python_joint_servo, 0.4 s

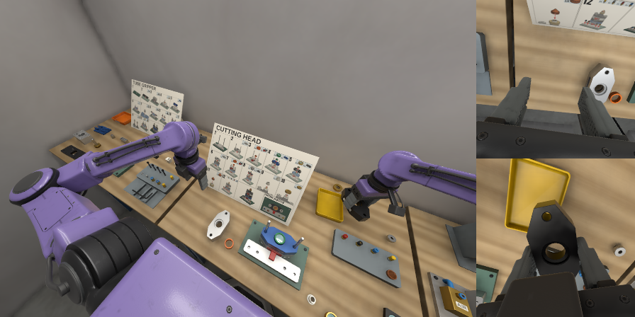R joints 126 25 34 88 -31 -69 21, 562 -201 124, 0 0 -100, 55 -84 0, 56. L joints 147 99 41 138 -45 -126 -96, 336 335 171, 0 0 -100, -6 -100 0, 66. Torso joints 786. Base. Camera 120 39 651, 59 33 -73, 49 -87 0
right.servo_j([2.191, 0.430, 0.594, 1.528, -0.547, -1.205, 0.367])
right.gripper.move(0.056)
left.servo_j([2.564, 1.734, 0.716, 2.413, -0.789, -2.199, -1.677])
left.gripper.move(0.066)
torso.move(0.786)
base.move(0.000, 0.000, 0.000)

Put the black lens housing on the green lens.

right.servo_j([2.389, 0.445, 0.728, 1.884, -0.569, -1.246, 0.326])
right.gripper.move(0.044)
left.servo_j([2.564, 1.739, 0.717, 2.415, -0.790, -2.203, -1.677])
